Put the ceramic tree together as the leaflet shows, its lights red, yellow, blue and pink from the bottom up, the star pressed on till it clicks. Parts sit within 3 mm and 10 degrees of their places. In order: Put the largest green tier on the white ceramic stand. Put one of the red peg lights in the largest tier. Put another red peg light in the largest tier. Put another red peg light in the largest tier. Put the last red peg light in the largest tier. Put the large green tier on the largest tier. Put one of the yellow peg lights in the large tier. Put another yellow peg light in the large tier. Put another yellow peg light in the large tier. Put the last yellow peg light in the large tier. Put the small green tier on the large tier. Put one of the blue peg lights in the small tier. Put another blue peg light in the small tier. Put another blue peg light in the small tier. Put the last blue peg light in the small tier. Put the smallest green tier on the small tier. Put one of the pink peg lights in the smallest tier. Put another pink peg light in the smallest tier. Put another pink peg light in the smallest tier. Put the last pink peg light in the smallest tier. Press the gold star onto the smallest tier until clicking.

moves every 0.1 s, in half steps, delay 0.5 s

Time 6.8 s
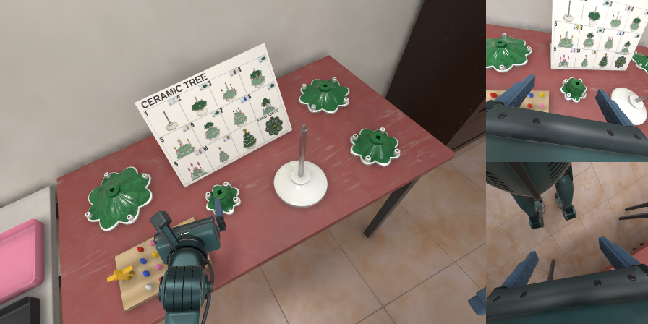C555 R573622259485595473402482491110e645609289 L441636312481554582597499524110e457625194

R548490540440536534500e609574446
R551492547444540532500e607562433
R557496552446544528500e604550422
R559498558450546526500e596534417
R559504561453548521500e589520413
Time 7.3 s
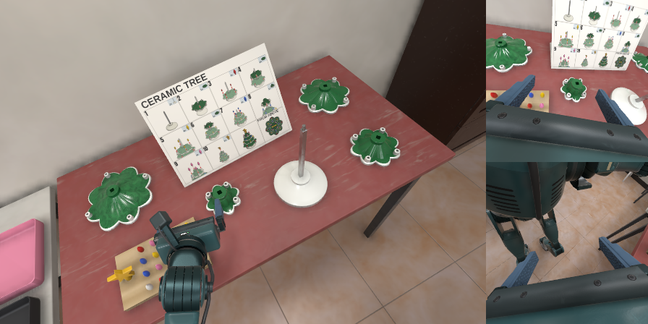C555 R583621264454562436412458522110e670630287 L441636312480554582597499524110e457624193

R559512561458546517500e580508412
R559518558461546512500e568496417
R556524554465544507500e559486421
R552528549470540503500e549478429
R546528544476534502500e537472441
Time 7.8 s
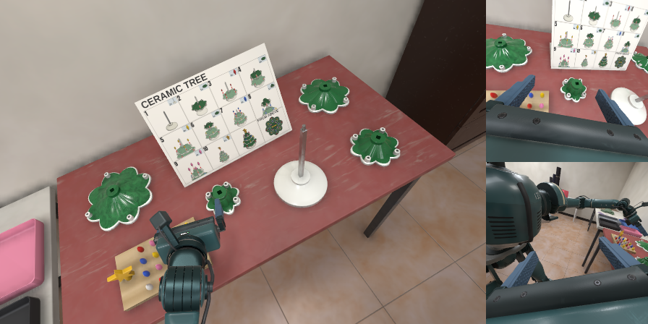C555 R598619278419511442443460572110e697645269 L441636312481554582597499524110e457625193

R540528538479532499500e530472450
R534524529483526497500
R527520521486520496500
R518514513490512497500
R509508508497506498500
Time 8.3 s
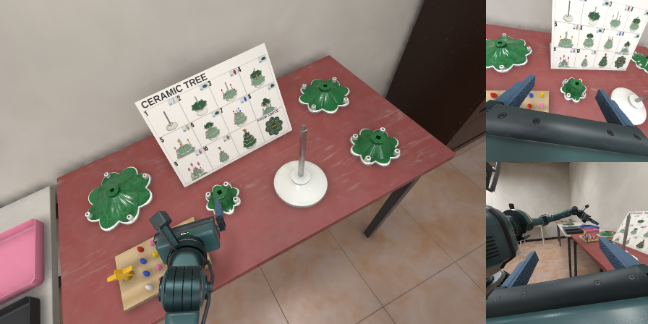C555 R613625293403488480481485597110e715643248 L441636312481554582597499524110e457625193

hold
hold
hold
B501500501
B508502505
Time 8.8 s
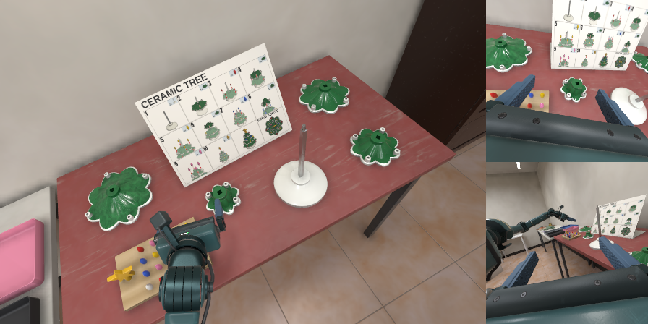C555 R622631301401489503503500600110e720637238 L441636312480554582597499524110e457625193

B520506513
B533510522
B543513529
B552516535
B558518538
B562520541
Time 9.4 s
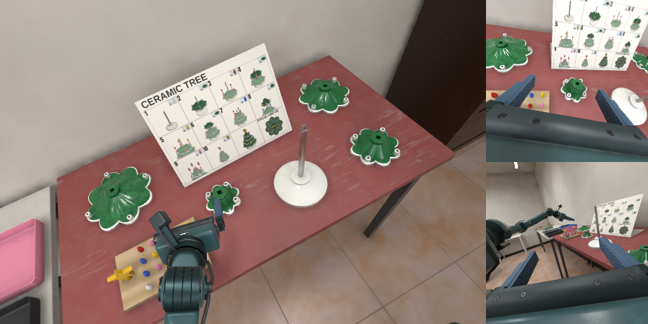C555 R622631302401489503503500600110e720636239 L440636312480554582597499524110e457625194

B563520542
B561519541
B556518538
B549516533
B540512527
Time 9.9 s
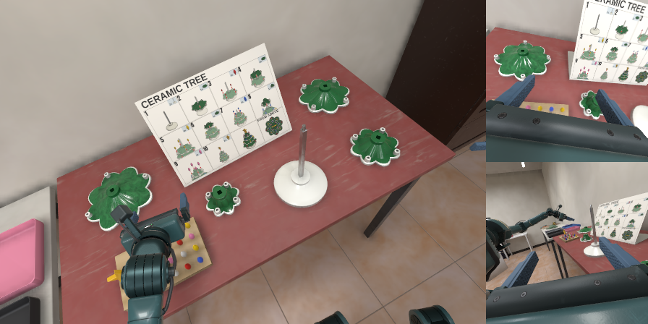C555 R599631326401489492492500600110e703636274 L417636316471554579594499534110e447625200

B529508520
B517505512
hold
hold
hold
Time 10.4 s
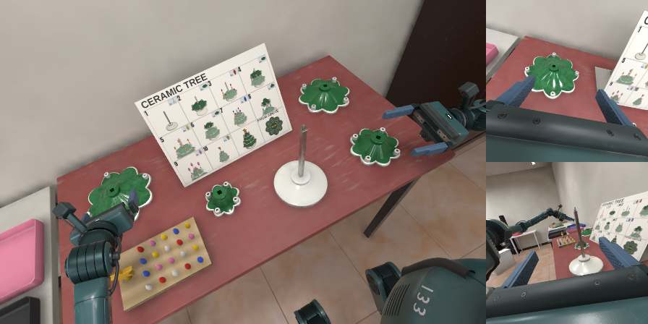C555 R564631354403489478478500598110e675636317 L385636319461554574588499547110e431625208

hold
hold
hold
L498504503500500500460
L494510510500500500460
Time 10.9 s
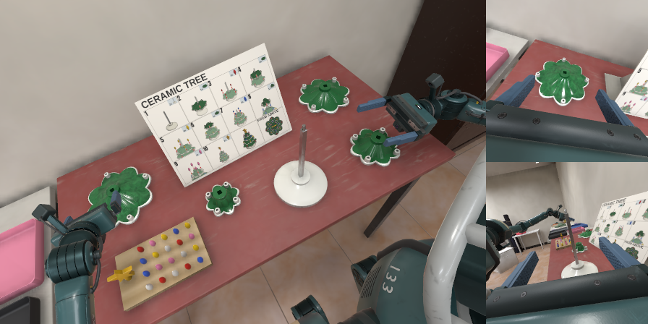C555 R554631360404489474474500597110e666636328 L377636318458554573586499551110e427625209

L488522521500500500461
L483530529
L477542540
L470550550
L467558560
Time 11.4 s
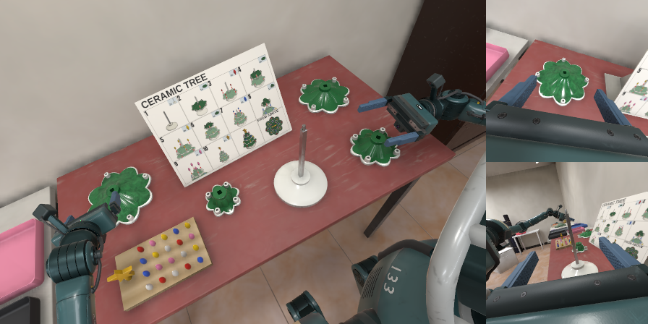C555 R554631360404489475474500597110e666636328 L376636318458554572586499551100e427625209

L462562564
L463562562
L467554555
L474544545
L480532534
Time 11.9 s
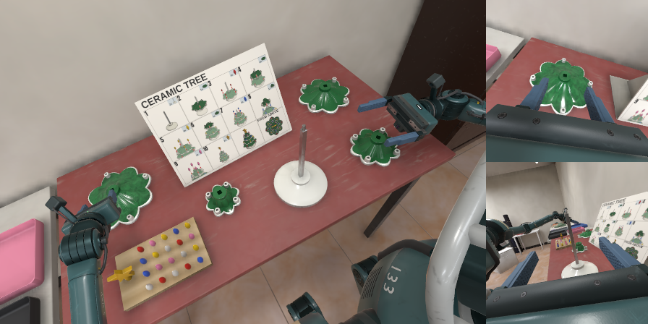C555 R554631360404489475474500597110e666636328 L370646328458554573586499551065e425630218

L485522521
L492514514
L496506507
hold
hold
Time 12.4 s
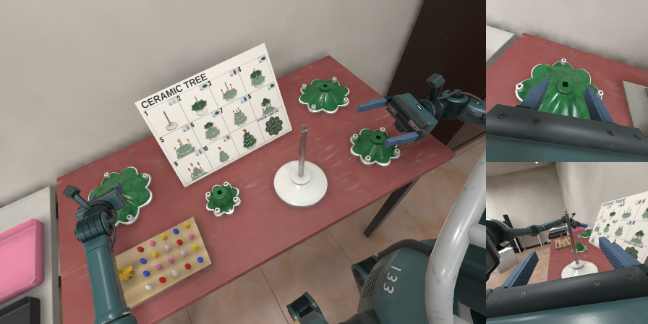C555 R554631360404489475475500597110e666636328 L362661343458555572586499551065e425638236

hold
L499504502
L497508505
L495516509
L495520513500498500500
L494524515
L494522515
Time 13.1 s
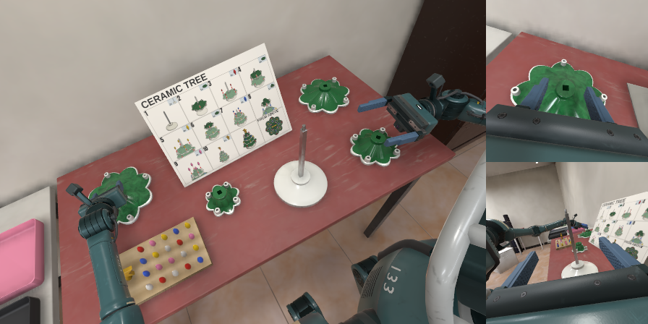C555 R554631360404489475474500597110e666636328 L361663345458554573586499551065e425640241

L492516509
L495510509
hold
hold
hold
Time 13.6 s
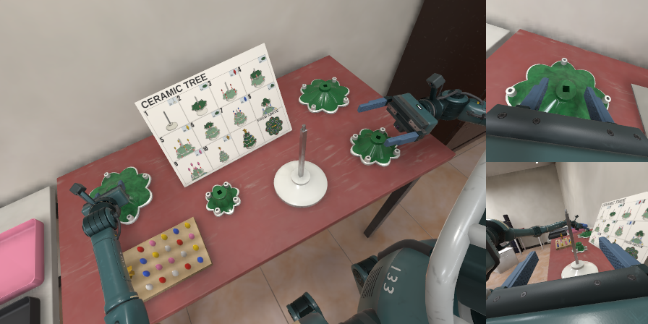C555 R554631360404489475474500597110e666636328 L359667348457554572586499552065e426641245

L500500500500500500460
L500500500500500500460
L500500500500500500460
L500500500500500500460
L500502500500500500460
L500502500500500500490
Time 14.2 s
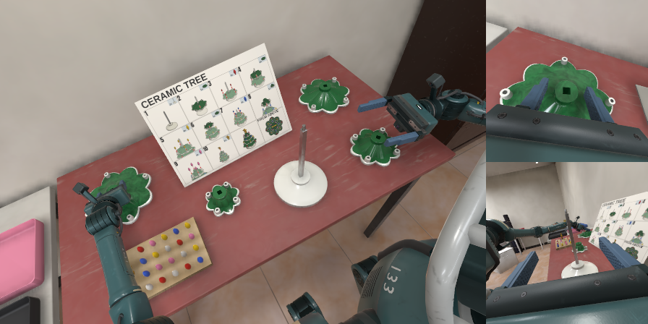C555 R554631360404489475474500597110e666636328 L358670350457554572586499552065e427642248

L500502500500500500490
L500502500500500500490
hold
hold
hold
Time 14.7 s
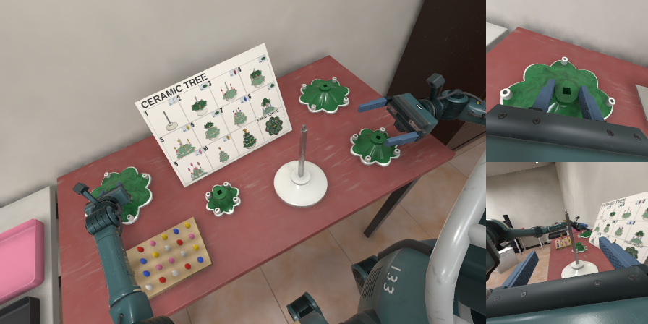C555 R554631360404489475474500597110e666636328 L358670350457554572586499552043e427642248

hold
L500496500
L500492500
L500488500
L500482500500502500500
hold
hold
L503492499
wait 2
L498494499
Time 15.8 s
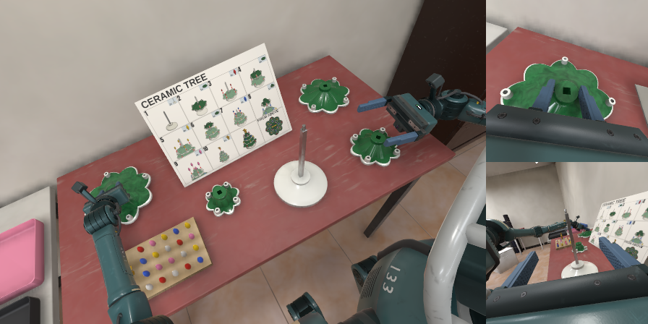C555 R554631360404489475474500597110e666636328 L358669350458555572586500551043e427642248

hold
L500492500
L502488501
L503478499
L503466499
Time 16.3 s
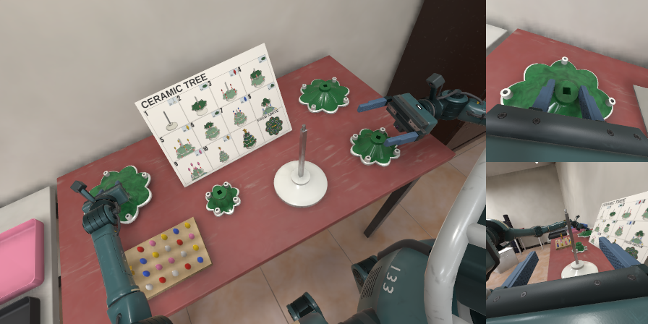C555 R554631360404489475474500597110e666636328 L358668350458555572586499551043e427641248

L501452498
L498438499
L502426497
L512416491502500501490
L528412480502502501490
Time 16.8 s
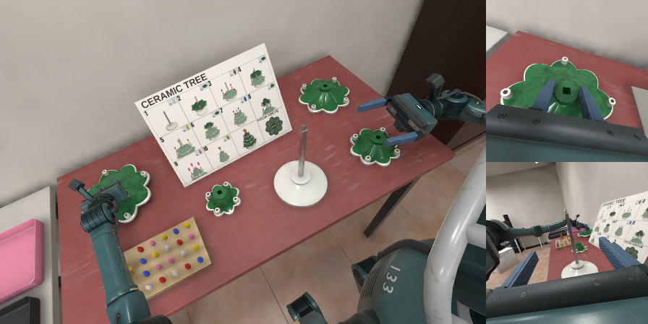C555 R554631360404489475474500597110e666636328 L358665350458555572586499551043e427641248

L543412467502504501490
L556422456502506501500
L566430451502506501500
L570434448502506501500
L571434447502508501500
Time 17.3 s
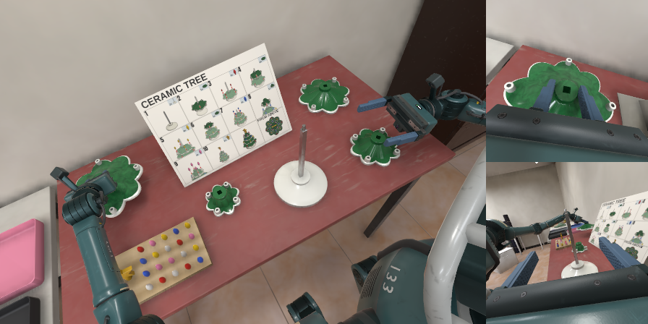C555 R554631360404489475474500597110e666636328 L360648348458555572586500551042e425635247

L573436450500508500500
L575438456500508500500
L581442462
L587444468502506501500
L590450477502508501500
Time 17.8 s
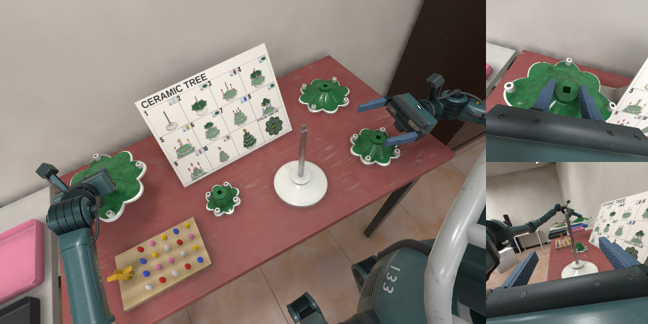C555 R554631360404489475474500597110e666636328 L375630337461554574588500547042e424630232

L594456486500508500500e500484496
L600460492500506500500
L602466500500506500500
L604472508
L605474515503504499500
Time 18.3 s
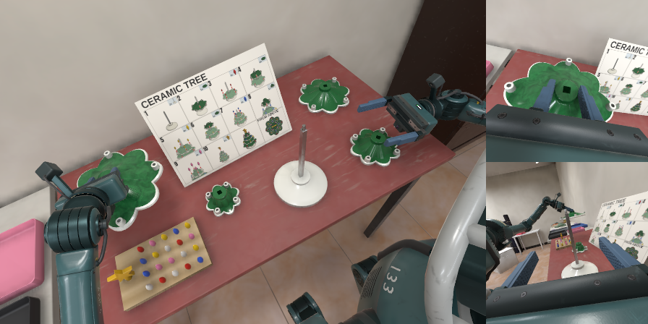C555 R554631360404489475474500597110e666636328 L396615326465554576591500542042e425625221

Re502500501 L606478516503506499500e496488558
L608480518e498484566
Re500504500 L604478517500504500500e502478575
L598478519500504500500e506472576
L586482516500504500500e509476568
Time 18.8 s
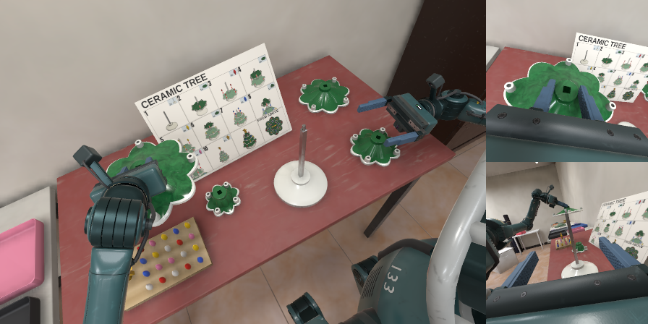C555 R554631360404489475474500597110e666636328 L422606326468555577592500538042e424622224

L576484513502504501500
L562488509502504501500
L547488507
L535490504500502500500
L524492503
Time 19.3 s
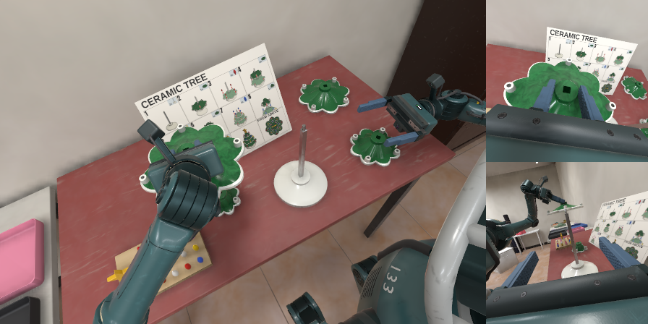C555 R554631360404489475474500597110e666636328 L448601330471555578594500535042e424618242

L513494501
hold
hold
hold
L504498500
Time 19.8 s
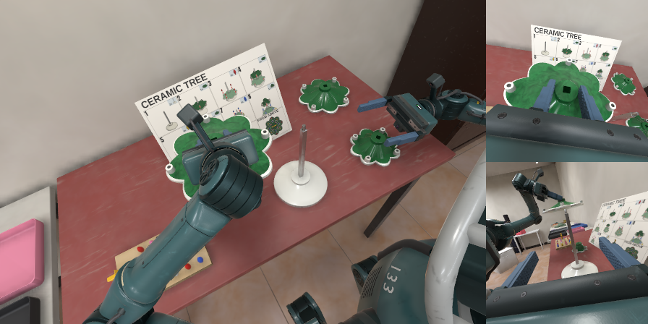C555 R554631360404489475474500597110e666636328 L461599332473555579595500533042e427613255

L510498503
L521496508
L533496510
L546496516503498499500e517470531
L553498520e523460532
L564496522502498501500e530450536
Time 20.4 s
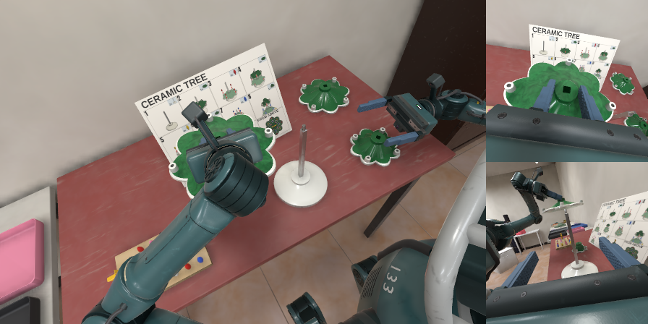C555 R554631360404489475474500597110e666636328 L463599333473555579595500533042e428612256

L571498526502498501500e538448546
L577496527502496501500e545442545
L574498528e549446543
L575498526503498499500e552444538
L574498525503498499500e555446537
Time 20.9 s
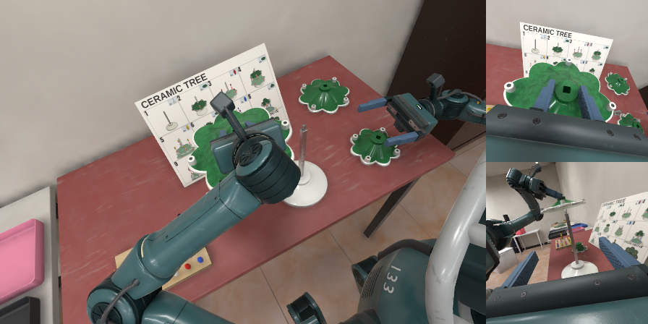C555 R554631360404489475474500597110e666636328 L473599337472555579594500534042e431606263

L567498524502496501500e555446528
L558498520e551456523
L548496517502498501500e543472521
L537496512e532486521
L525498508e521492515
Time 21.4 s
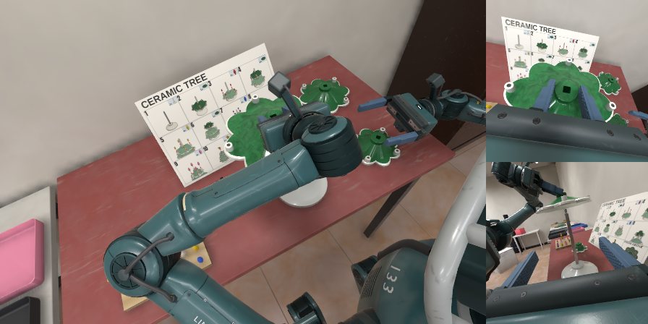C555 R554631360404489475474500597110e666636328 L493599344469554579593499537042e443592275

L516496505
hold
hold
hold
hold
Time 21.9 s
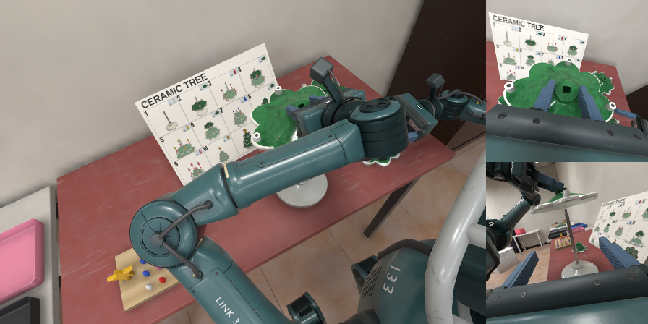C555 R554631360404489475474500597110e666636328 L506599349467553578592500539042e456583282

L501498498
hold
L502496497
hold
L501496498
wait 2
L500502500
L499506502503498499500
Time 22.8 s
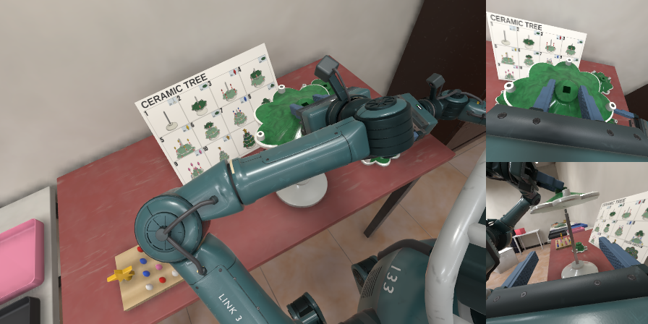C555 R554631360404489475474500597110e666636328 L507600350467553578592500539042e457583283

L499510502
L500512500500500500500
L501512498
L499512497
L501510498
L500508500
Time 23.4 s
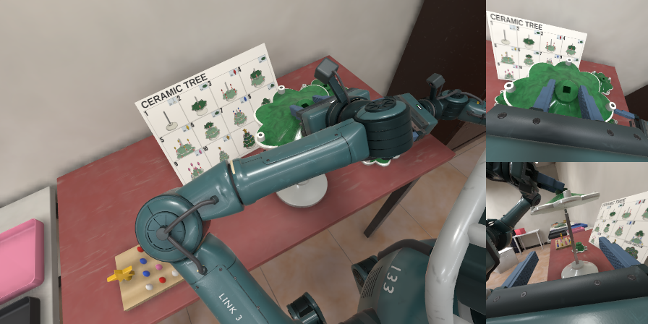C555 R554631360404489475474500597110e666636328 L507601350467553578592499539042e457583283

L500504500
hold
hold
hold
L501498498
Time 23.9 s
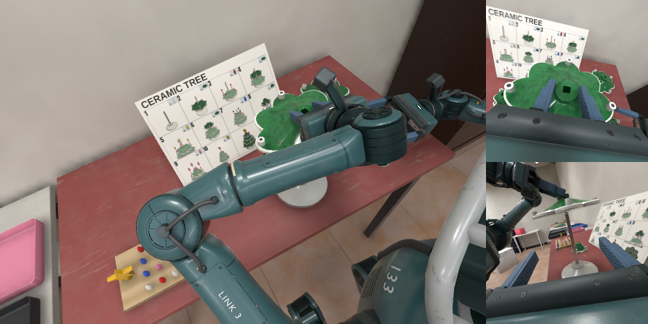C555 R554631360404489475474500597110e666636328 L507604350467553578592499539042e457585284

L502502497
L502504497
L501504498
L501504498
L501504498
L501502498
hold
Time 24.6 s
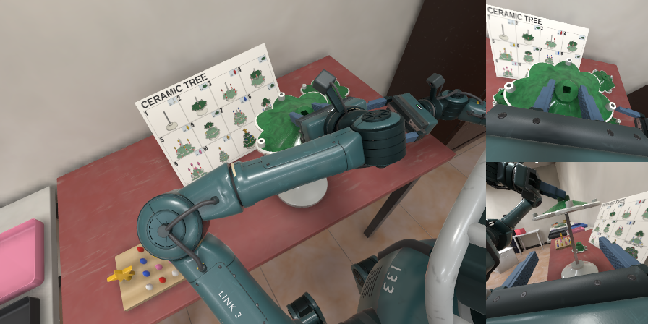C555 R554631360404489475474500597110e666636328 L507606350467553578592499539042e456585284

hold
hold
L500500500
L500502500
L501510498
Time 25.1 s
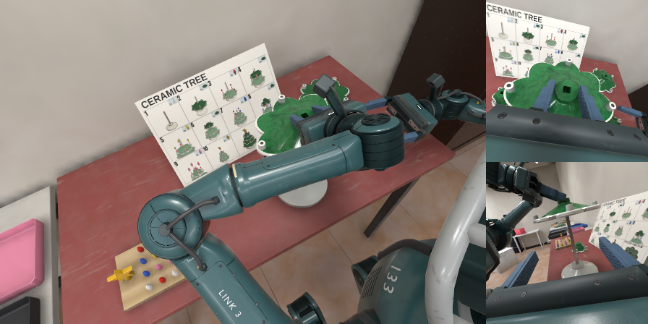C555 R554631360404489475474500597110e666636328 L507607350467553578592499539042e456586285

L501514498
L500522500
L500528500
L501534498
L501534498
L501534498
L501534498
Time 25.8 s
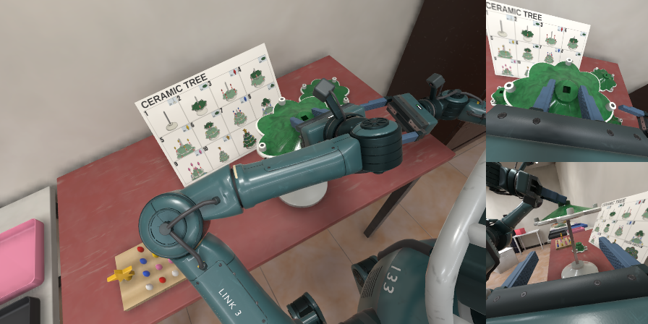C555 R554631360404489475474500597110e666636328 L507610350467553578592499539042e456587285

L501536498
L501536498
L501534498
L501534498e501510505
L501534498e501510505
